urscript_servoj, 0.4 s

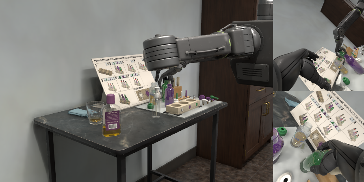R joints 75 41 -85 92 56 -54 38, 608 -139 90, 0 0 -100, 94 34 0, 41, tips 13 13 105, 20 66 105, 5 67 105, -8 34 52, -18 33 47. L joints 78 76 -92 134 8 -17 74, 476 136 220, 47 -43 -77, -57 51 -64, 80, tips 13 7 104, 18 -86 105, 3 -85 106, -11 -86 103, -24 -86 87. Torso joints 652. Base. Camera -310 1153 397, 65 -73 -20, -75 -66 -1
servoj([1.3025, 0.7172, -1.4831, 1.5973, 0.9806, -0.9426, 0.6690]) # right
rq_move(124) # right
set_thumb([0.013, 0.013, 0.105]) # right
set_index([0.020, 0.066, 0.105]) # right
set_middle([0.005, 0.067, 0.105]) # right
set_ring([-0.008, 0.034, 0.052]) # right
set_little([-0.018, 0.033, 0.047]) # right
servoj([1.3611, 1.3296, -1.6044, 2.3421, 0.1347, -0.3044, 1.2885]) # left
rq_move(2) # left
set_thumb([0.013, 0.007, 0.104]) # left
set_index([0.018, -0.086, 0.105]) # left
set_middle([0.003, -0.085, 0.106]) # left
set_ring([-0.011, -0.086, 0.103]) # left
set_little([-0.024, -0.086, 0.087]) # left
set_torso([0.652])
set_base([0.000, 0.000, 0.0000])

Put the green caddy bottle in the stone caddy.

servoj([1.3226, 0.7315, -1.4777, 1.6271, 1.0091, -0.9693, 0.6502]) # right
rq_move(164) # right
set_thumb([0.013, 0.018, 0.104]) # right
set_index([0.020, 0.063, 0.105]) # right
set_middle([0.005, 0.061, 0.104]) # right
set_ring([-0.008, 0.034, 0.050]) # right
set_little([-0.018, 0.033, 0.045]) # right
servoj([1.3568, 1.3304, -1.6011, 2.3425, 0.1288, -0.3035, 1.2932]) # left
set_thumb([0.013, 0.007, 0.105]) # left
set_middle([0.004, -0.086, 0.106]) # left
set_ring([-0.011, -0.086, 0.102]) # left
set_little([-0.023, -0.086, 0.087]) # left
set_base([0.000, 0.000, -0.0001])
